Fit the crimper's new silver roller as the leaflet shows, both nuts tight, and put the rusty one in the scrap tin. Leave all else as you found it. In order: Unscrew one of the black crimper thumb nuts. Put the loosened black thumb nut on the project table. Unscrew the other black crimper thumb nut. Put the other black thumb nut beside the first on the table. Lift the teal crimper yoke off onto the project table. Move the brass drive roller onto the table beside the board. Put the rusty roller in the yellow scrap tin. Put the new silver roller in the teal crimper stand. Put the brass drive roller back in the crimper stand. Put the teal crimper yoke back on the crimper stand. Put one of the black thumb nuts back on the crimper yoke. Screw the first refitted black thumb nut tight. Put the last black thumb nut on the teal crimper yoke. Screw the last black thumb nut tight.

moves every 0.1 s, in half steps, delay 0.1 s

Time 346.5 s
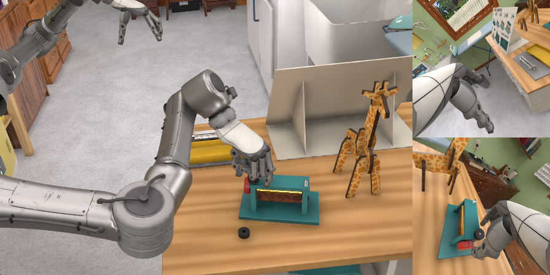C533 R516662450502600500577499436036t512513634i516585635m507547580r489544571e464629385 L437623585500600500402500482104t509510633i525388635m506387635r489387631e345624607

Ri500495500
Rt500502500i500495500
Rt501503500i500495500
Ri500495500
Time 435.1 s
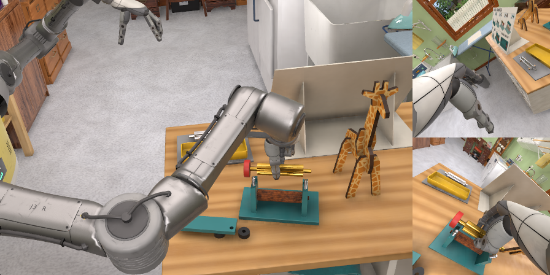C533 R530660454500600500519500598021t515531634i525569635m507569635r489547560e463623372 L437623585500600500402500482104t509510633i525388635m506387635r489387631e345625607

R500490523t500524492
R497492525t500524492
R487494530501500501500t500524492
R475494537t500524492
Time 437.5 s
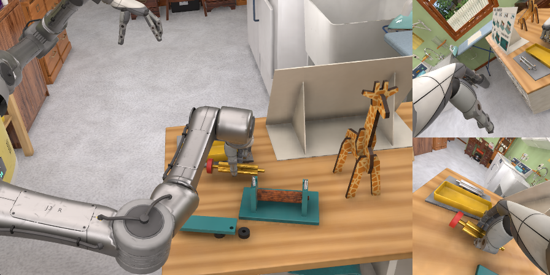C533 R506682485494600501519500598021t515531634i525569635m507569635r489547560e462638383 L437623585500600500402500482104t509510633i525388635m506387635r489387631e345625607

Rt499524492
Rt499524492
R497498497t499524492
R497500497t499524492
R497502497t499524492
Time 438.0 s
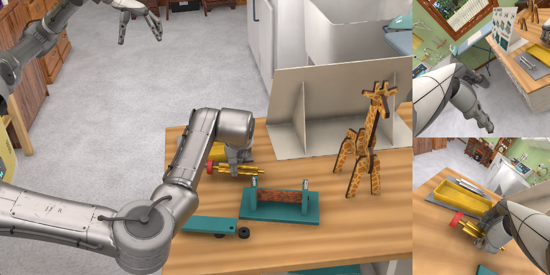C533 R506682485494600501519500598021t515531634i525569635m507569635r489547560e462638383 L437623585500600500402500482104t509510633i525388635m506387635r489387631e345625607

R499502499t499524492
R499504499t499524492
R499504499t499524492
Rt499524492
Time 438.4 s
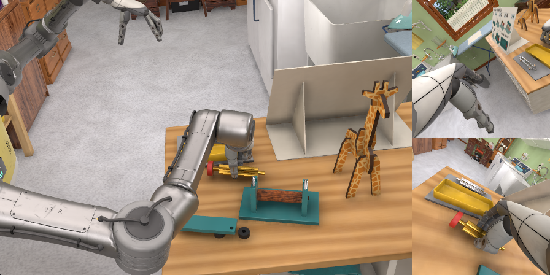C533 R506684485494600501519500598021t515531634i525569635m507569635r489547560e462639384 L437623585500600500402500482104t509510633i525388635m506387635r489387631e345625607

R497500497t499524492
R497500497t499524492
R497502497t499524492
Rt499524492
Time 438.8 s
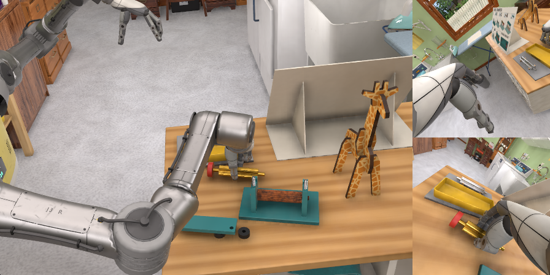C533 R506685485494600501519500598021t515531634i525569635m507569635r489547560e462640383 L437623585500600500402500482104t509510633i525388635m506387635r489387631e345625607

R499500499t499524492
Rt498524492
R496500499t498524492
Rt498524492
R499496499t498524492
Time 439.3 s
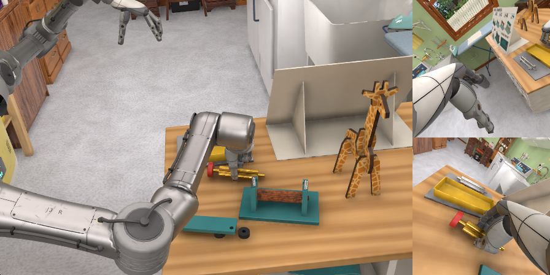C533 R506685485495600501519500598021t515531634i525569635m507569635r489547560e462640384 L437623585500600500402500482104t509510633i525388635m506387635r489387631e345625607

Rt498524492
Rt498524492
Rt498524492i499488497
Rt498524492
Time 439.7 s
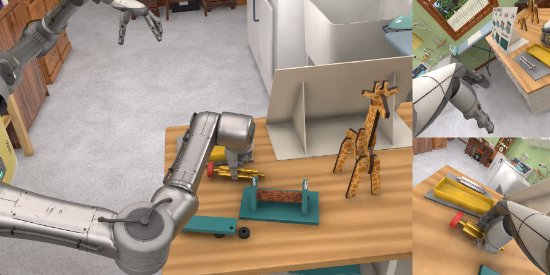C533 R506685485494600501519500598021t515531634i526569635m507569635r489547560e462640384 L437623585500600500402500482104t509510633i525388635m506387635r489387631e345625607

Rt498524492i499488496
R497498497t498523492
Rt499511497i499494498m500495498
R497498497t500501500i499500500m499500500
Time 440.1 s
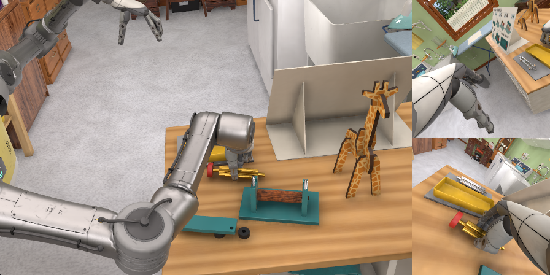C533 R506685485494600501519500598023t515530634i526569635m507570635r489547560e462640384 L437623585500600500402500482104t509510633i525388635m506387635r489387631e345625607

Rt500499500i500501500m500501500
Ri500501500
Rt500500499i500501500m500501500
Rt500499500i500502500m500501500
Rt499495500i500506500m500506500r500499501
Rt499492500i500509500m500508500r500498505
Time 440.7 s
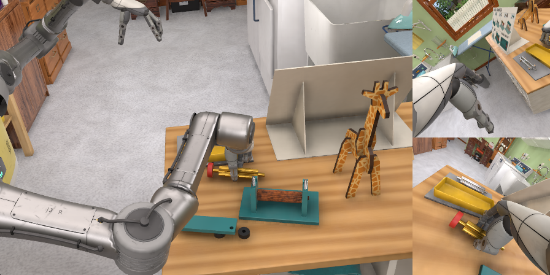C533 R506685485494600501519500598027t515528634i526572636m507572636r489547560e462640384 L437623585500600500402500482104t509510633i525388635m506387635r489387631e345625607

Rt499493500i499508500m500508500r500497507
Rr500497507
Rr500499506
hold
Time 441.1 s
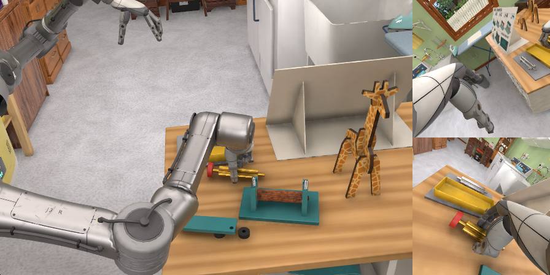C533 R506685485494600501519500598043t514521634i525581636m507580636r489543568e462640384 L437623585500600500402500482104t509510633i525388635m506387635r489387631e345625607

hold
R497490497r500500501
R497480497
R499468496
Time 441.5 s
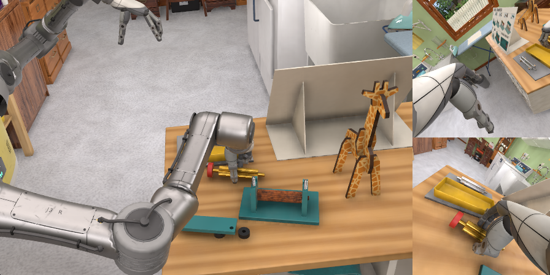C533 R506684485494600501519500598044t514520634i525581636m507581636r489544571e462639383 L437623585500600500402500482104t509510633i525388635m506387635r489387631e345625607

R500458497
R499448499
R499442499
R499438499
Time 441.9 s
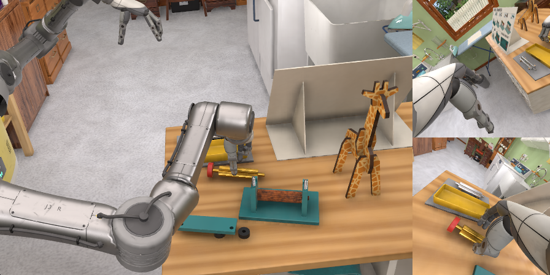C533 R506675485495600501519500598044t514520634i525581636m507581636r489543571e463634383 L437623585500600500402500482104t509510633i525388635m506387635r489387631e345625607

R500438497
R503442492
R507448484
R516462476
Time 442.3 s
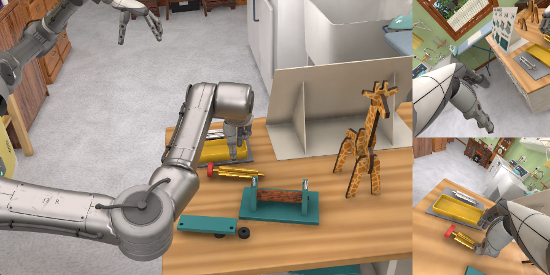C533 R507663484495600501519500598044t514520634i525581636m507581636r489543571e464628383 L437623585500600500402500482104t509510633i525388635m506387635r489387631e345625607

R521472470500500497500
R527482462
R531488452
R533492448500500497500
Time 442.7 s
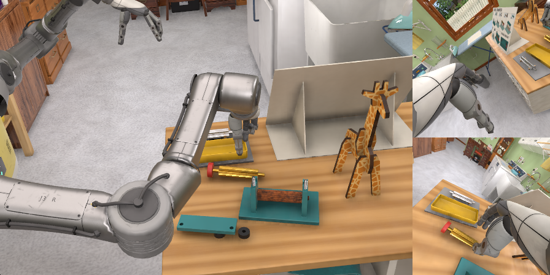C533 R512658477496600501519500598044t514520634i525581636m507581636r489543571e464625379 L437623585500600500402500482104t509510633i525388635m506387635r489387631e345625607

R533492451
R533492451
R533492451497500497500e499486487
R534490446499500496500e499484484
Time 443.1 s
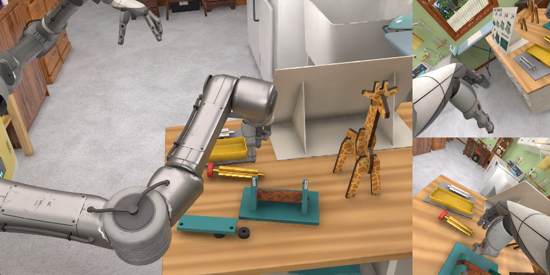C533 R520657467497600501519500598044t514520634i525581636m507581636r489543571e463623375 L437623585500600500402500482104t509510633i525388635m506387635r489387631e345625607

R533488445
R533494448500500497500
R531498455
R524508467
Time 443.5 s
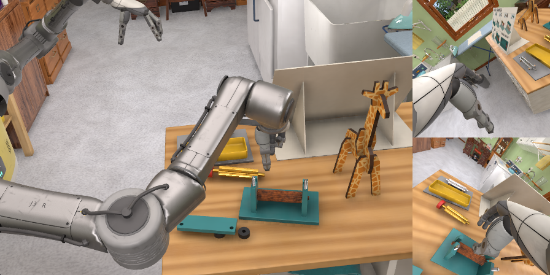C533 R527655456500600500519500598044t514520634i525581636m507581636r489543571e463622372 L437623585500600500402500482104t509510633i525388635m506387635r489387631e345625607

R516520479
R510540487
R506554492
R503556494
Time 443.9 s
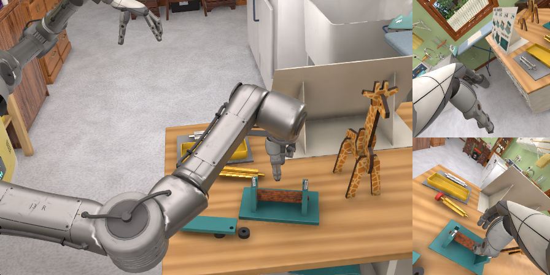C533 R531661453499600500519500598044t514520634i525581636m507581636r489543571e462626372 L437623585500600500402500482104t509510633i525388635m506387635r489387631e345625607

R500546497
R499532499
R497522500
R500510500
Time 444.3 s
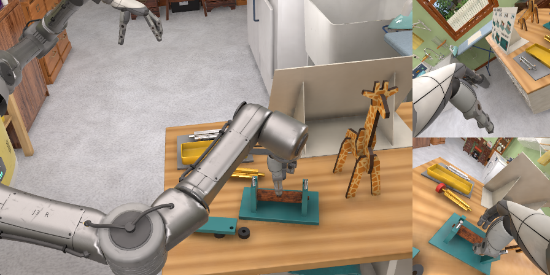C533 R531671452499600500519500598044t514520634i525581636m507581636r489543571e462630372 L437623585500600500402500482104t509510633i525388635m506387635r489387631e345625607

R499502499
hold
hold
hold
R497502497
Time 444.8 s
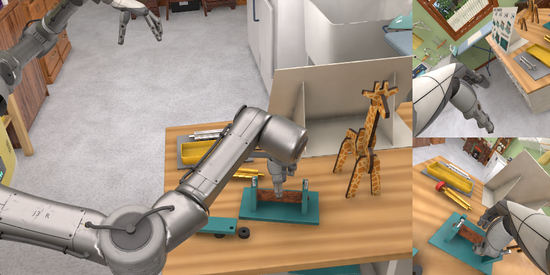C533 R531672452500600500519500598044t514520634i525581636m507581636r489543571e462630372 L437623585500600500402500482104t509510633i525388635m506387635r489387631e345625607

R496504499
R496508499
R494508497
R496510496
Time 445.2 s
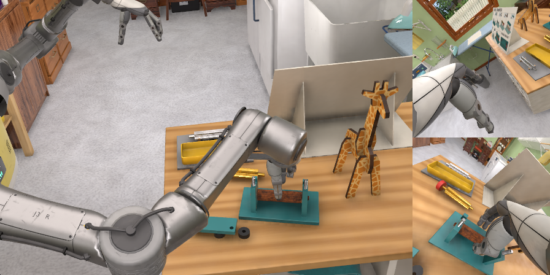C533 R531673453500600500519500598044t514520634i525581636m507581636r489543571e461631372 L437623585500600500402500482104t509510633i525388635m506387635r489387631e345625607

R497508497
R497510500
R497510500
R497508497
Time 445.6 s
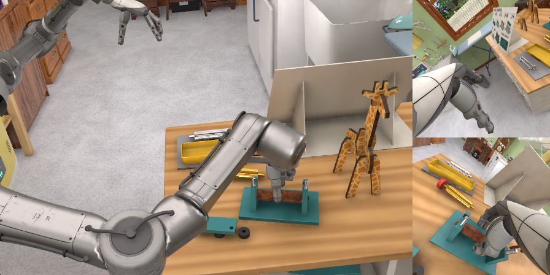C533 R530676453500600500519500598044t514520634i525581636m507581636r489543571e461633372 L437623585500600500402500482104t509510633i525388635m506387635r489387631e345625607

R497508497
R497510497
R497510497
R497510497
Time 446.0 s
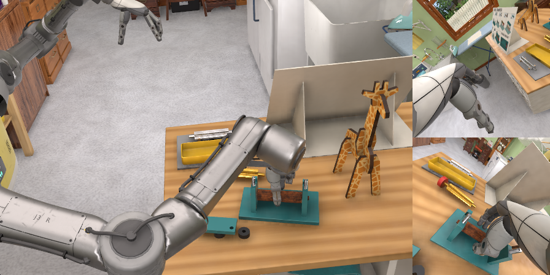C533 R530678453500600500519500598044t514520634i525581636m507581636r489543571e461634372 L437623585500600500402500482104t509510633i525388635m506387635r489387631e345625607

R496510499
R496508499
hold
R499500499
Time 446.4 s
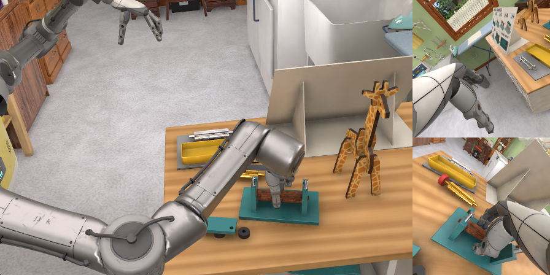C533 R530680453500600500519500598044t514520634i525581636m507581636r489543571e460635372 L437623585500600500402500482104t509510633i525388635m506387635r489387631e345625607

hold
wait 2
R500496497t500503501i500496500m500496500
R501496499t501504501i500494500m500495500
Rt501505500i500494500m500495500
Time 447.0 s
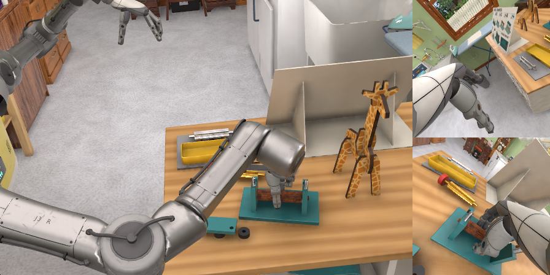C533 R531680453500600500519500598038t514522635i525577636m507578636r489543571e461635372 L437623585500600500402500482104t509510633i525388635m506387635r489387631e345625607

Rt501506500i500494500m500494500
R499498499t501505500i500494500m500495500
Rt501504500i500494500m500494500
Rt501505500i500499500m500494500
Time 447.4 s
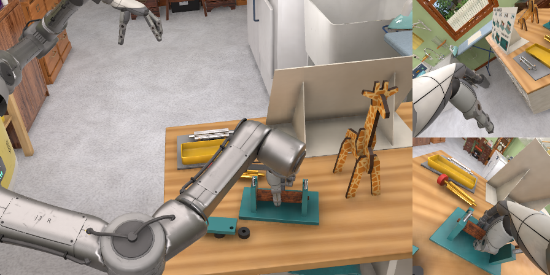C533 R531680453500600500519500598026t515528634i525571636m507572636r489543571e461635372 L437623585500600500402500482104t509510633i525388635m506387635r489387631e345625607

Rt501505500m500499500
Rt500501499i500497499m500498499
Rt501510497i499491498m500493497r500500499
Rt502519494i499487496m499488495r500500497
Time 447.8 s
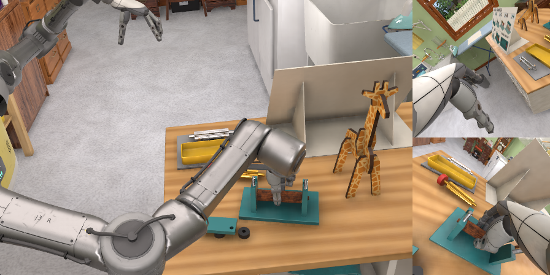C533 R531680453500600500519500598024t515530634i526570636m507571636r489543571e461635372 L437623585500600500402500482104t509510633i525388635m506387635r489387631e345625607

Rt502525492i498485495m499486494
Rt502524492r500500497
Rt502524492r500500497
Rt502524492r500500497
Rt502524492r500500497
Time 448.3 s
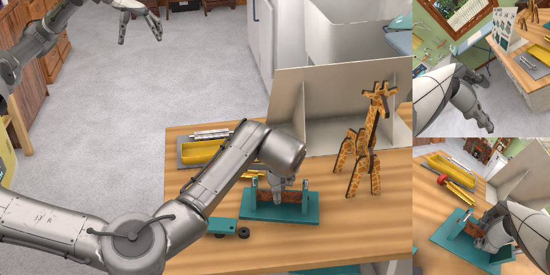C533 R531680453500600500519500598021t515531634i526569635m507569635r489544566e461635372 L437623585500600500402500482104t509510633i525388635m506387635r489387631e345625607

Rt502524492r500501497
R497494497t502524492r500501497e503492503
R499492496t502524492r500501497
R499486496t502524492r500501498
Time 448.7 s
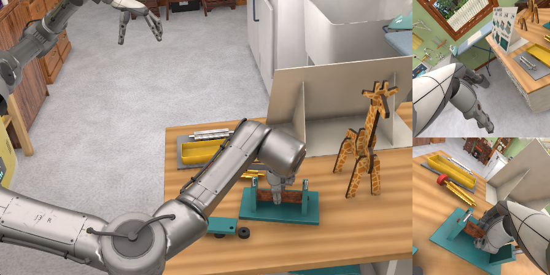C533 R531680453500600500519500598021t515531634i526569635m507569635r489545563e461634372 L437623585500600500402500482104t509510633i525388635m506387635r489387631e345625607

R499482496t502524492
R499480496t502524492r500502499
R499482496t502524492
R497482497t502524492
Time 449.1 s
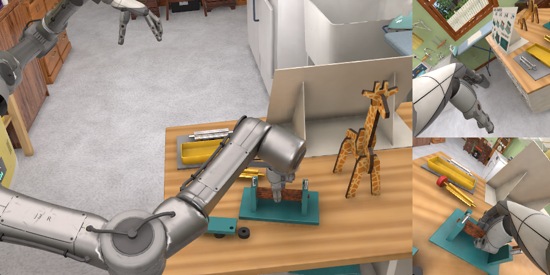C533 R531677453500600500519500598021t515531634i526569635m507569635r489546561e461633372 L437623585500600500402500482104t509510633i525388635m506387635r489387631e345625607

R497482497t502524492
R497482497t501524492
R499484496t501524492
R499484496t501524492
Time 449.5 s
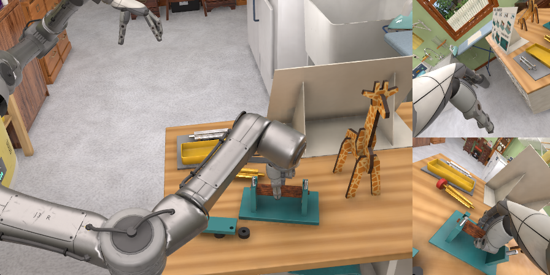C533 R531675453500600500519500598021t515531634i526569635m507569635r489547560e461631372 L437623585500600500402500482104t509510633i525388635m506387635r489387631e345625607

R500484497t501524492
R500484497t501524492
R499484499t501524492
R497484497t501524492
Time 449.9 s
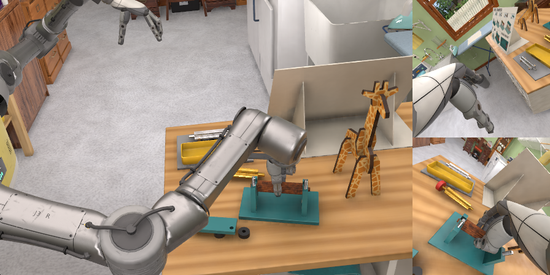C533 R531672453500600500519500598021t515531634i526569635m507569635r489547560e462630372 L437623585500600500402500482104t509510633i525388635m506387635r489387631e345625607

R499482499t501524492
R499484499t501524492
R497484497t501524492i498486496
R497484497t501524492
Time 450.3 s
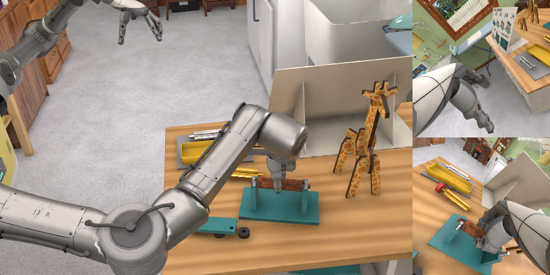C533 R531670453500600500519500598021t515531634i526569635m507569635r489547560e462629372 L437623585500600500402500482104t509510633i525388635m506387635r489387631e345625607

R497484497t501524492
R499484499t501524492
R499484499t501525492
R499484499t501525492
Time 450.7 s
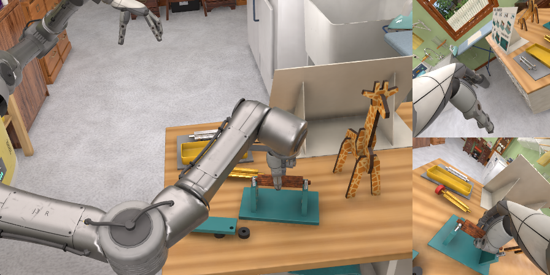C533 R531667453500600500519500598021t515531634i526569636m507569635r489547560e462628372 L437623585500600500402500482104t509510633i525388635m506387635r489387631e345625607

R499484499t501525492
R497486497t501525492
R497484497t501525492
R497484497t501525491
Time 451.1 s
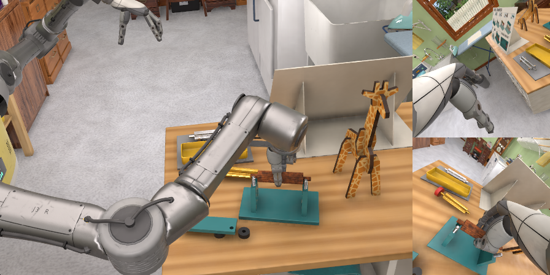C533 R531665453500600500519500598021t515531634i526569636m507569635r489547560e462626372 L437623585500600500402500482104t509510633i525388635m506387635r489387631e345625607

R497484497t501525491
R497484497t501525491
R497486497t501525491
R497488497t501525491
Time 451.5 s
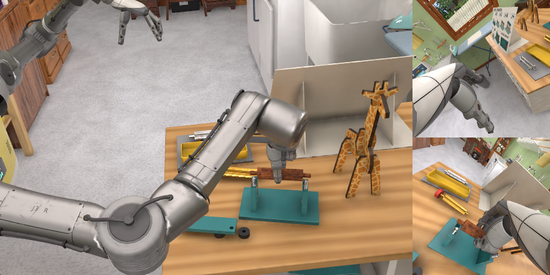C533 R531662453500600500519500598021t515531634i526569636m507569635r489547560e463625372 L437623585500600500402500482104t509510633i525388635m506387635r489387631e345625607

R497492497t501525492
Rt501525492
Rt501525491
Rt501525491
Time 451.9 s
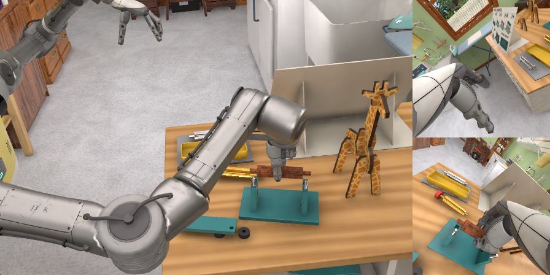C533 R531661453500600500519500598021t515531634i526569636m507569635r489547560e463625372 L437623585500600500402500482104t509510633i525388635m506387635r489387631e345625607

Rt500525491
R500496503t500525491
R500494511t500525491
R501492521t500525491
R500490528t500525491
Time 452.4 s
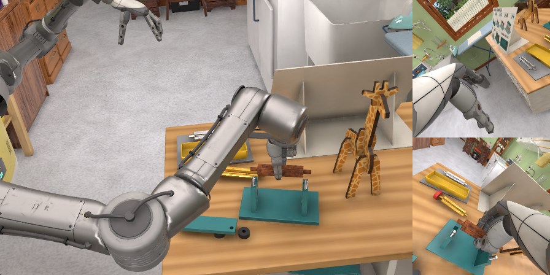C533 R531661456500600500519500598021t515531634i526569636m507569635r489547560e463624375 L437623585500600500402500482104t509510633i525388635m506387635r489387631e345625607

R490488535500498497500t500525491
R480488542500496497500t500525491
R469490548500494500500t500525491e506494528
R460494551500492500500t500525491e504494524
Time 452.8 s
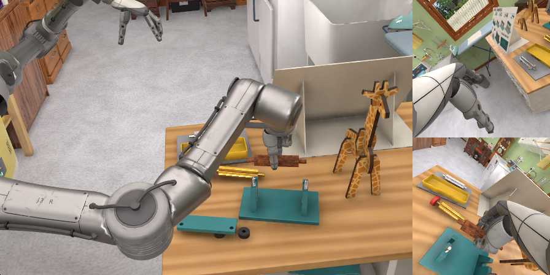C533 R528659465500600500516500599021t515531634i526569636m507569635r489547560e464623380 L437623585500600500402500482104t509510633i525388635m506387635r489387631e345625607

R456496552500492500500t500524491m500488495
R456498549501492499500t500524491
R458498548503494500500t500525492
R458500545501494501500t500525492
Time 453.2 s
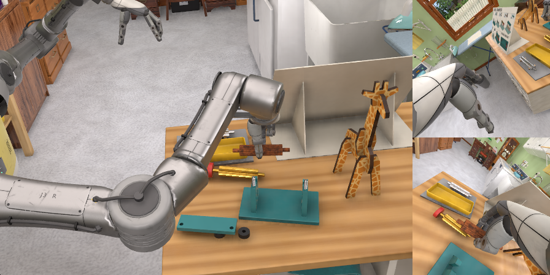C533 R520659476501600500511500599021t515531634i526569636m508569635r489547560e465624383 L437623585500600500402500482104t509510633i525388635m506387635r489387631e345625607

R458500545500492500500t500525492
R458498545500492500500t500525492
R458498548500492500500t500525492
R458498548500492500500t500525492
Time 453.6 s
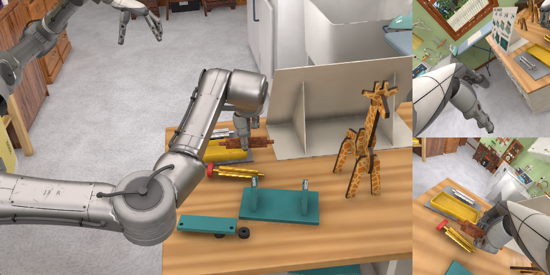C533 R511660486500600500505500600021t515531634i526568636m508569635r489547560e465625389 L437623585500600500402500482104t509510633i525388635m506387635r489387631e345625607

R459498547501494501500t500525492
R456498544501494501500t500525491
R455498542501492499500t500525491
R456498544501492499500t500525491
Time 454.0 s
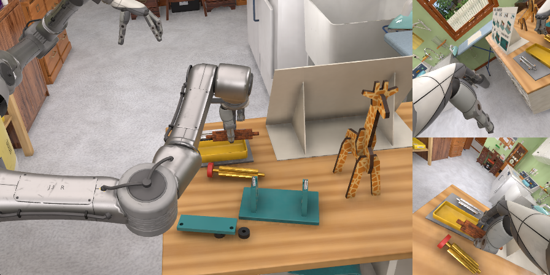C533 R502660497500600500500500600021t515531634i526568636m508569635r489547560e465626395 L437623585499600500402500482104t509510633i525388635m506387635r489387631e345625607

R456500544500492500500t500525492e499498533
R456502544500492500500t500525492e499498535
R460506540500494500500t500525492e497506534
R467516533500494500500t500525491e496510527
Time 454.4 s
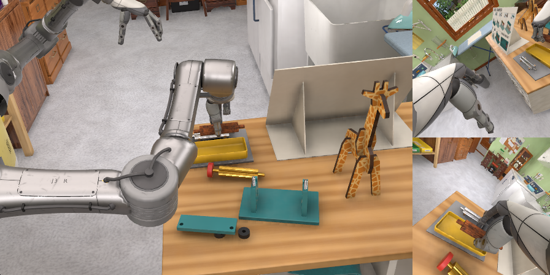C533 R494661506500600500495500600021t515531634i526568636m508569635r489547560e465626401 L437623585500600500402500482104t509510633i525388635m506387635r489387631e345624607

R477526523t500525491
R486534514t500525491
R492540506t500525492
R496540501t500525492
